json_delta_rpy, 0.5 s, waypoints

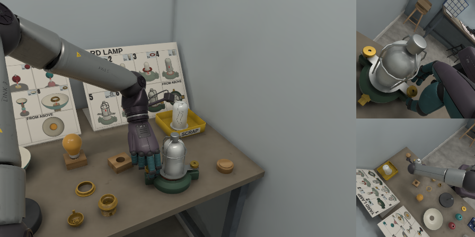R 482 45 59, 0 0 -100, -62 -79 0, 37, tips 15 21 124, 23 73 125, 7 73 125, -10 40 65, -21 38 58. Camera 6 -278 558, 77 39 -50, 48 -87 6

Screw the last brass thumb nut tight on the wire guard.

{"arm": {"position": {"x": 1.0, "y": 1.4, "z": -0.9}, "grip": 0.27, "thumb": {"thumb_x": 0.3, "thumb_y": 3.7, "thumb_z": 0.0}, "index": {"index_x": 0.0, "index_y": -6.0, "index_z": 0.2}, "middle": {"middle_x": 0.0, "middle_y": -5.6, "middle_z": 0.2}, "ring": {"ring_x": -0.1, "ring_y": -0.2, "ring_z": 0.6}, "little": {"little_x": -0.1, "little_y": 0.7, "little_z": 2.0}}}
